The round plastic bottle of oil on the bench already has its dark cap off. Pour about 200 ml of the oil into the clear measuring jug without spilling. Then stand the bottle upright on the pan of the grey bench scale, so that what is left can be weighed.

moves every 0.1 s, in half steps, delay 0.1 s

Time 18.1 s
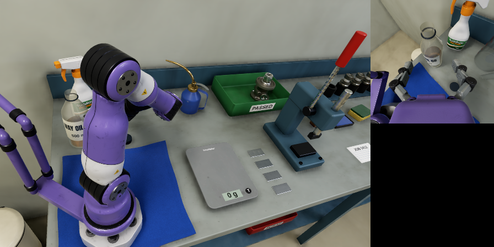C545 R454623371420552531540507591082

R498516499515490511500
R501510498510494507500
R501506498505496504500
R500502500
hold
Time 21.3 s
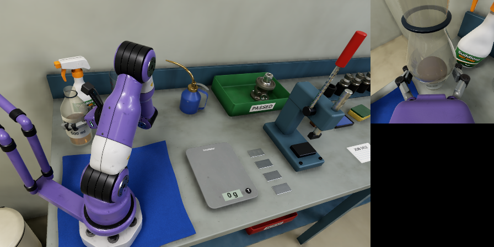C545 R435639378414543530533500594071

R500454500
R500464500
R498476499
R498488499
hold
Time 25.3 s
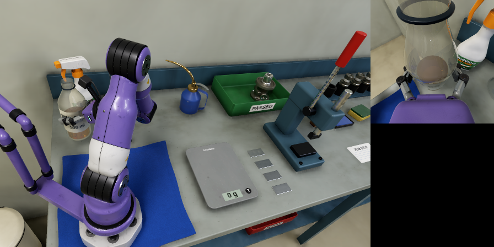C545 R435633378415543530533500595068

R500476500
R500486500
hold
hold
hold
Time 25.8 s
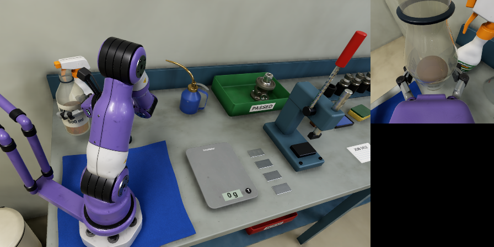C545 R435629378415543530532500595068

R502490501
R504480502
R513464501500502500500
R524450500500506500500
R545446502501514498500
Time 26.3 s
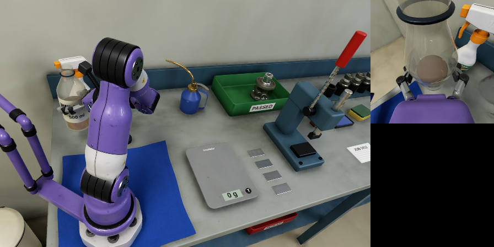C545 R436624378415543530533500594068

R564450508502522494500
R572466516505528489500
R572484520505530483500
R569494526505528478500
R565498531505524474500
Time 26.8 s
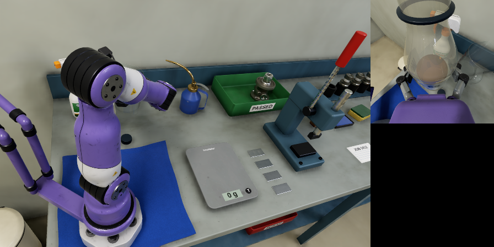C545 R453613380427549548552493585068

R564500534506524472500
R560504537504522471500
R557510540502522470500
R553514543499522471500
R555518544499522471500
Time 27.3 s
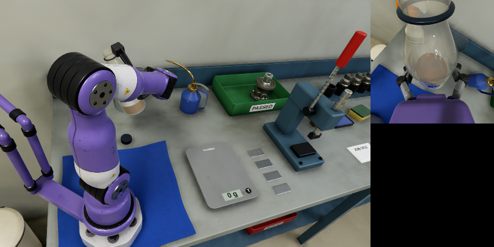C545 R472615391457564564566473570068

R555520544498522469500
R553518543496522468500
R551516544496522470500
R549516548496520470500
R548516551494520469500
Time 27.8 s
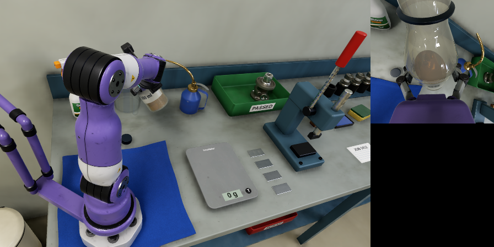C545 R486620404490574567569457558068

R544516550493518466500
R537514545493514466500
R532512538492510468500
R526508531490506467500
R518504519490504472500
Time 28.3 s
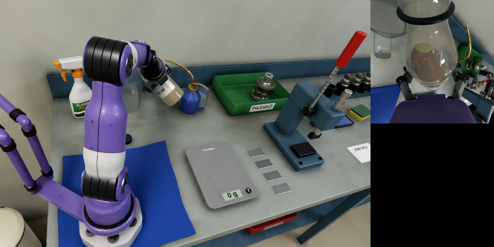C545 R497625416521577560560441554068

R511500509494502480500
R507498505496500485500
R504500502498500490500
R500500500498500495500
hold
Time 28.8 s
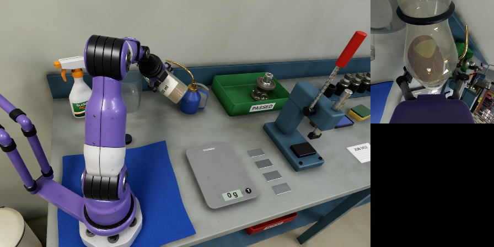C545 R499625418533576556552436556068

R500498500
hold
hold
R500496500498500495500
R501494498496500489500
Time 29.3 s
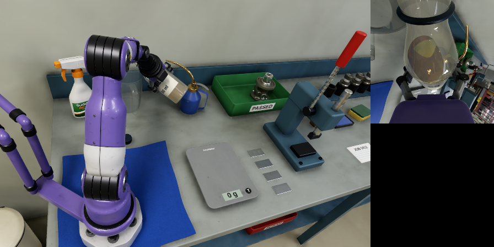C545 R499625418534576555551436557068

R501490498495500482500
R501486498491500474500
R501482498489500469500
R498482499488500467500
R497484501489500471500
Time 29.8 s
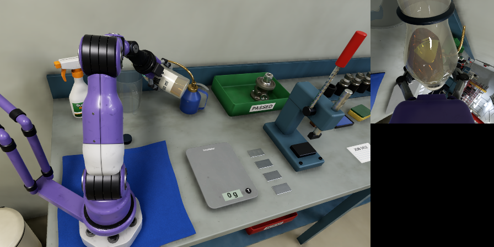C545 R499622418551571549536431562068

R497486503492500477500
R497488501496500485500
R497490501496500489500
R497494501497500492500
R500494500498500495500
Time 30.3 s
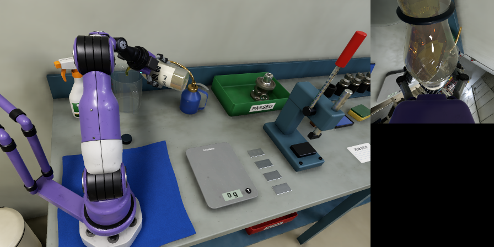C545 R499618418562564545524430567068

R500494500500500496500
R500496500500500496500
hold
R500496500499500497500
hold
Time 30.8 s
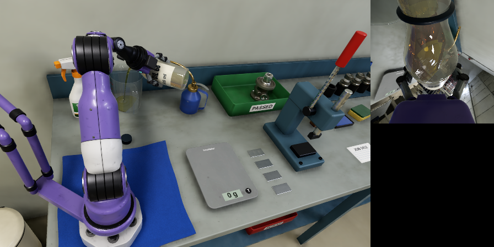C545 R499618418565562544521429568068

R498498499499500497500
R498498499
R500496500
R500496500499500497500
hold
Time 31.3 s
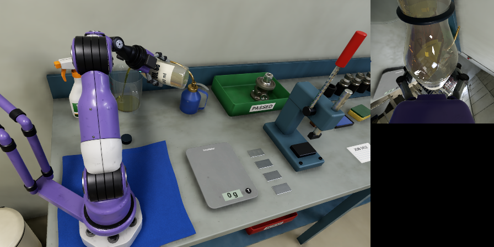C545 R499617418566561544520430568068

R497498501
R497498501499500497500
hold
hold
R500498500499500497500
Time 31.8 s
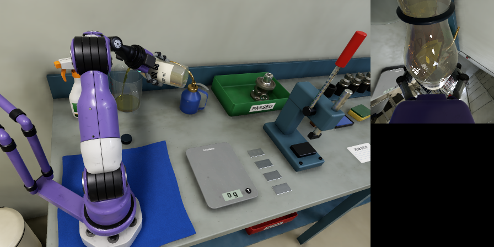C545 R498617418567560543518430569068

R500496500
R500496500499500497500
R500496500
R500498500499500497500
R498498499
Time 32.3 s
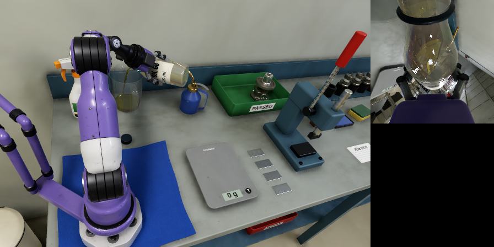C545 R498616418568559543517430569068

R497496501501500498500
R499496502499500497500
R500496500
R498496499499500497500
hold
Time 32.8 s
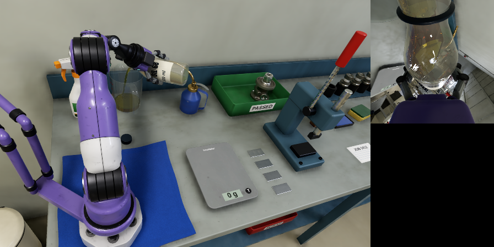C545 R498615418570558542516430570068

R498498499
R498498499501500498500
R500498500499500497500
hold
hold
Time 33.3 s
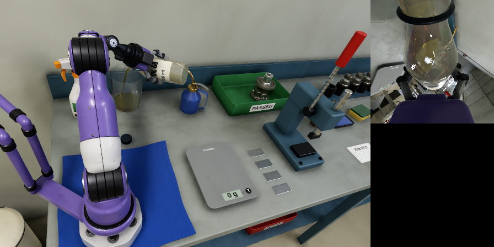C545 R498615418571557542514430570068

hold
hold
hold
hold
R500504500503500503500
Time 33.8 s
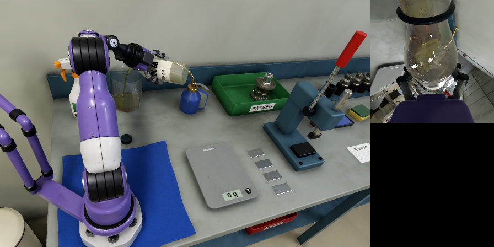C545 R498615418571557542514431571068

R502508501504500511500
R505514498505500518500
R505520498509500526500
R503524497512500533500
R500522496511500535500
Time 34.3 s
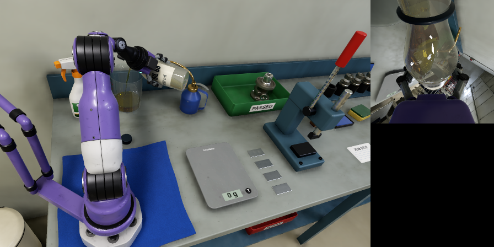C545 R499619418561565546526429566068

R499520497511500531500
R501516498510500528500
R502510501508500521500
R502506501505500513500
hold
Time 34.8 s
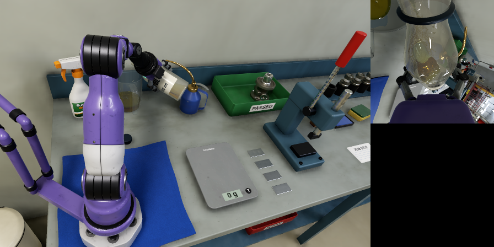C545 R499624418542574552544433559068

hold
R500498500500500500500
hold
hold
hold
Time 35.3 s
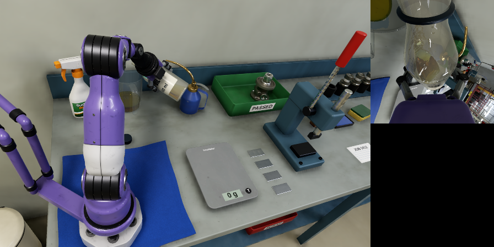C545 R499624418541574553545433559068

hold
hold
hold
hold
R500502500501500503500
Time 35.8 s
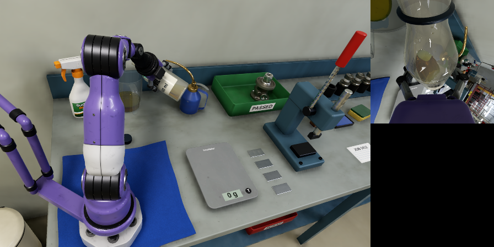C545 R499624418541574553545433559068

R500504500503500508500
R498506499506500516500
R499510497508500523500
R506508496510502528500
R513504495512506532500
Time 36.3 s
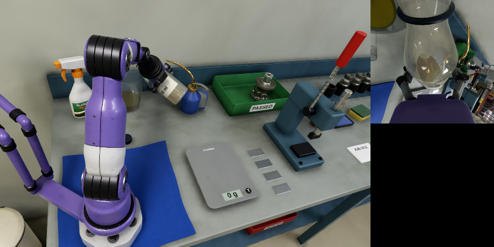C545 R499626418532576556553436556068

R520504489512512532500
R525502487512518527500
R531500485512524523500
R531500483511528520500
R530500482510530517500
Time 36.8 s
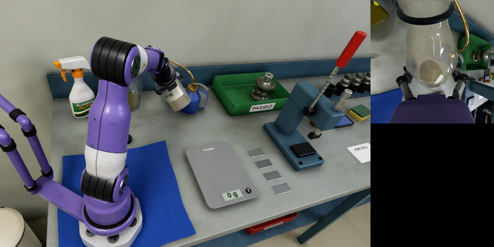C545 R506627414520575563578449537068

R528500481511532516500
R528498481511532514500
R528496480512532512500
R527498477512532512500
R529500478512532512500
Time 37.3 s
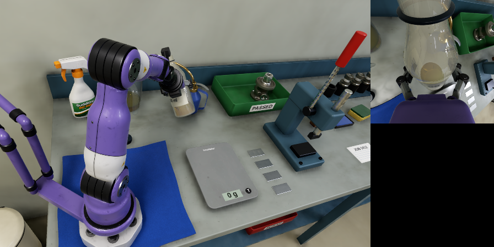C545 R513626409527572564591458508068

R532500477513532510500
R533500475514532508500
R531500474514532508500
R530498472515534506500
R531500470517534505500
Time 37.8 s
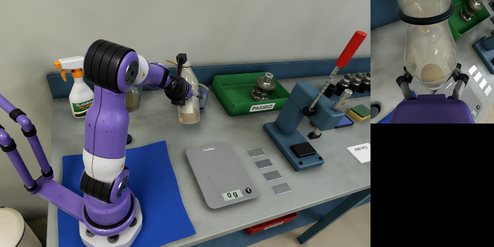C545 R521626403540566563592469474068

R532500470517532505500
R533500469515532505500
R532500470516532503500
R531502470516534503500
R529502469515534500500
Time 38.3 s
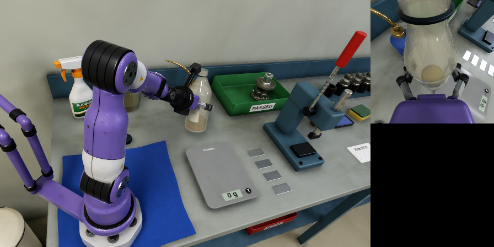C545 R531627393558557557578482440068

R528502466515534500500
R529504464513534499500
R529504463512534497500
R528506460512534497500
R526506461511536496500
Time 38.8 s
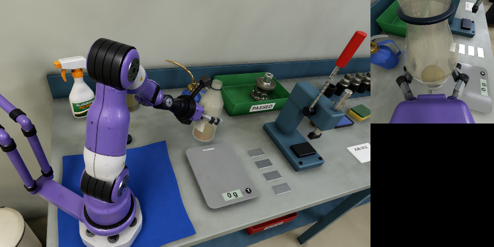C545 R539627384574550545556490418068

R525504463510536498500
R524504460508536497500
R523506458506536496500
R523512458506536496500
R522516455504538495500
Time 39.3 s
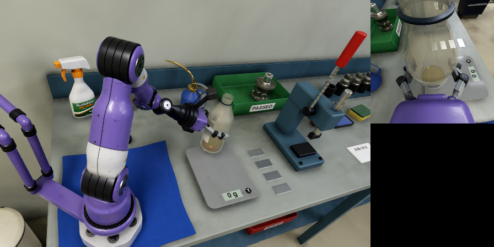C545 R545629373587544521525497403068

R521520452503536497500
R521526452503530499500
R518530460500520500500
R510528472497512501500
R505524485
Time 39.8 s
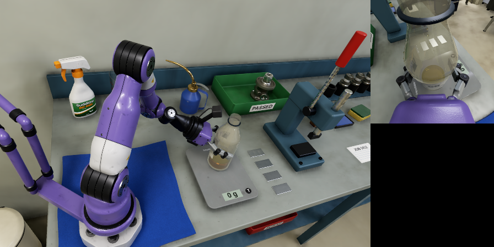C545 R552636360591542495494500400068

R502516494
R501508498
hold
hold
R500502500502500501514
